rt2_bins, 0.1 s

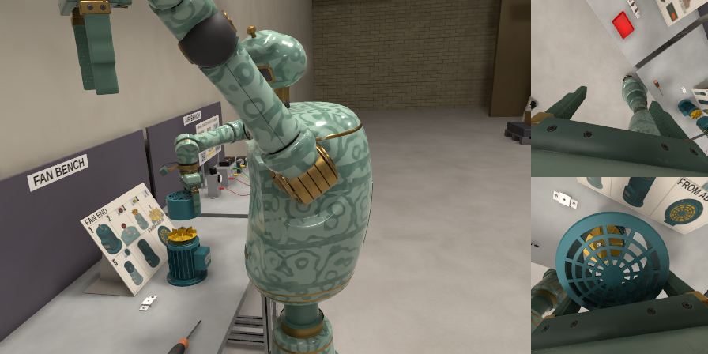R 292 -394 250, 1 0 -100, 26 -96 1, 108. L 337 509 718, 0 0 -100, 33 -94 0, 110. Base. Camera 226 1000 732, -14 -95 -28, -99 16 -5

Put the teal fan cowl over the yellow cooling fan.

0 129 132 128 128 128 128 27 128 128 128 128 128 128 0 128 128 128
